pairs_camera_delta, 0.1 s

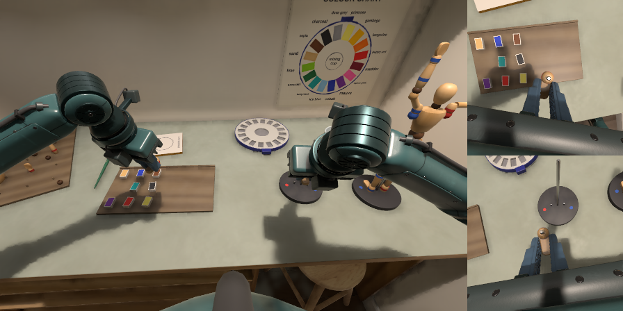R 156 43 450, 3 31 95, 100 4 -4, 15. L -192 21 482, 11 49 86, 95 21 -24, 15. Base. Head 0 41. Camera 503, 0 -75 -66

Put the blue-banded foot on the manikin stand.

R: position x=+0 y=+0 z=-1 grip=-15 | L: position x=+0 y=+0 z=+0 grip=-15 | base forward=-1 left=-23 turn_left=-0.1
